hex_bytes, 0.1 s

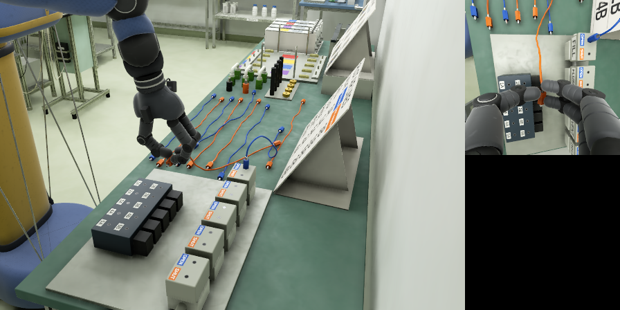R -123 475 823, 20 98 9, 91 -15 -39, 2, tips 0 -15 159, 15 7 161, -15 13 161. Camera 622, 1 49 87, 100 -2 0

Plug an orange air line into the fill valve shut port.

8748AF7F37578E98EFFFF8008117F6800800800800800800
